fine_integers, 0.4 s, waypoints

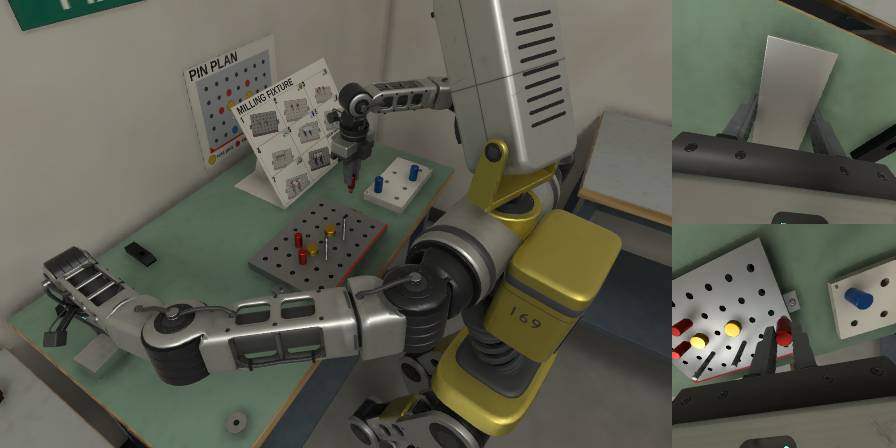R 441 -124 133, 0 -1 -100, 4 -100 1, 19. L 522 494 21, 0 0 -100, 96 27 0, 58. Base. Camera -83 535 740, 48 -56 -67, -74 -67 2
44122,-12420,13284,31335,576,-62,1850,52236,49380,2117,18896,25046,-15,5774,0,0,0

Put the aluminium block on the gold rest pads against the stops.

45335,-2269,11782,31314,2630,-38,0,52218,49353,2117,18934,25028,-11,4752,0,1,-4
